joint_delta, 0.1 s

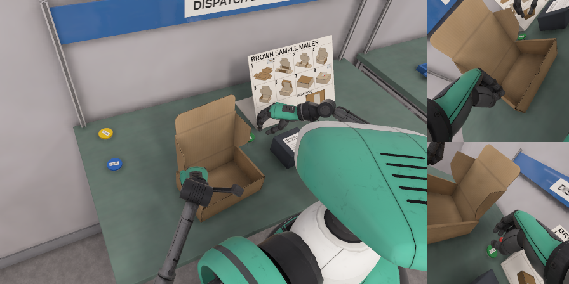R joints -4 65 3 115 90 -42 -28, 469 -266 1022, 28 25 -93, 71 60 37, 16, tips 15 31 125, 21 63 126, 4 62 125, -13 63 122, -28 65 109. L joints 15 30 -30 138 25 -87 20, 376 62 1007, 8 -5 -100, -86 51 -9, 0, tips 14 -49 121, 24 -48 125, 5 -50 125, -13 -51 122, -28 -53 110. Torso joints 341. Base. Camera -67 371 1834, 53 -41 -74, -55 -83 7

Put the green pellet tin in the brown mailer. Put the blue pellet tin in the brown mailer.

R579509436468484470522506t500495500i500503500m500505500r500505500l500505500 L479542563513557500483500t504483491i496511494m500506496r500499500l500499500 B500500500
